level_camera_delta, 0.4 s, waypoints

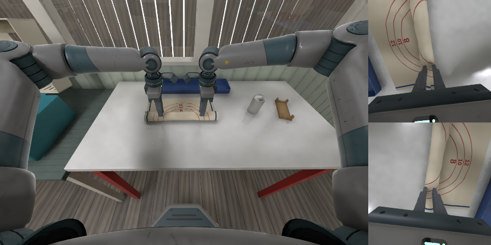R 92 439 454, 0 100 1, -1 -1 100, 18. L -119 440 453, 0 100 1, 1 1 -100, 18. Base. Head 0 49. Camera 1334, 0 75 66, 100 0 0

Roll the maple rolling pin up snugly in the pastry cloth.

R500502530500500500500 L500502530500500500500 B500500500
